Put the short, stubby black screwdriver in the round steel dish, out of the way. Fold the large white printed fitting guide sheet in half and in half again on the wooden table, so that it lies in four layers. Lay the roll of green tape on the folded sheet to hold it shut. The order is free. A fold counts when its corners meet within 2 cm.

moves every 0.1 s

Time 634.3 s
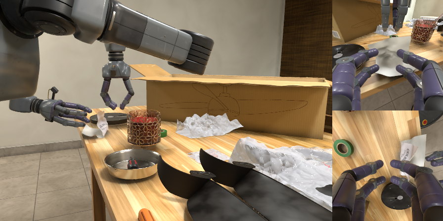C510 R451544521501600501400501492012t522483674i522514673m478514673r478487673e516494440 L415557524597524501501500400041t522529676i522469676m478470676r478531676e263498478

R500508500t500500502i500501503m500502503r500499503 L503507497t500494499i500509498m500507498r500491498
R500508500500500499500t500503501i500498501m500498501r500501501 L503509500t500499500i500502500m500503500r500498500
R500508500500500499500t500504500i500496500m500496500r500504500 L503509500
R499508500500500499500t500505500i500496500m500496500 L503509500r500502501
R499508500500500499500t500504499i500493498m500493498r500507498 L503509500i500499500
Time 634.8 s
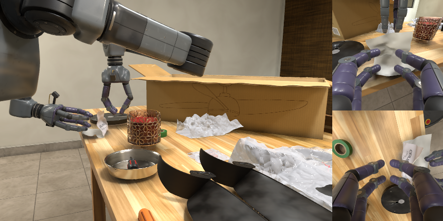C510 R451549521504600500400504492009t522486676i522514676m478514676r478487676e516495440 L417562523597523503503500400034t522527676i522473676m478473676r478527676e264503477

R500508500500500499500t500510495i500484493m500484493r500516493 L502509500
R500507500500500499500t500504500i500496500m500496500r500504500 L502508500
R500504500i500500502r500501502 L502505500
Ri500501503m500500502
Rt500504501i500498501m500497501r500503501
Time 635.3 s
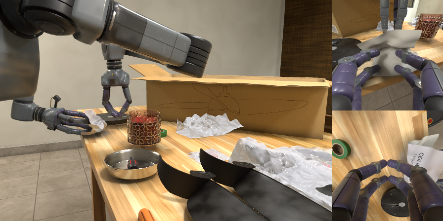C510 R451552521505600500400505492000t522490676i522508676m478509676r478492676e515496440 L418565523597523503503500400035t522527676i522473676m478473676r478527676e266506477

Rt500504498i500494497m500494497r500507497
Rt500513494i500482491m500482491r500518491
Rt500511495i500484493m500484493r500516493
Rt500504499i500495498m500494498r500506498
Rt500502499i500496499m500496499r500504498 Lm500499500
